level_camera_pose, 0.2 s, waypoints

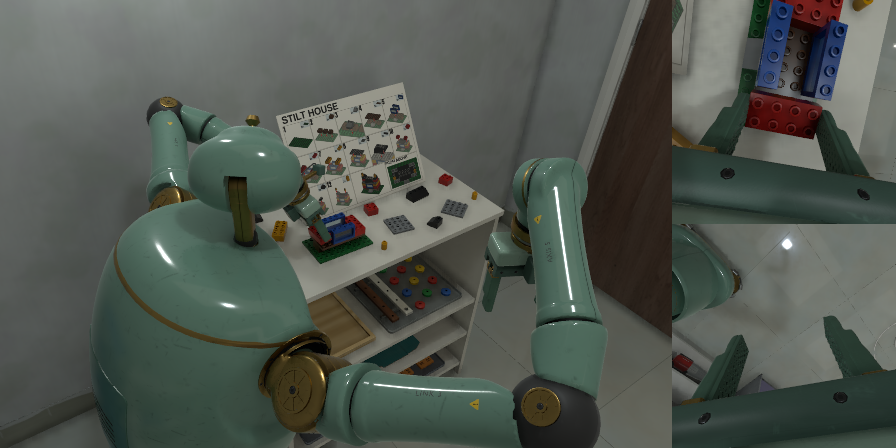R 285 608 601, 0 100 0, 100 0 10, 73. L -28 863 1091, 40 91 9, 50 -14 -85, 63. Base. Camera 926, 1 61 79, 100 -2 0
R571652400500600500600500510073 L493716523540591509550486415063 B500500500

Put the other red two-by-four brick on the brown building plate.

R571652400500600501600500510073 L494716523540591509550486415053
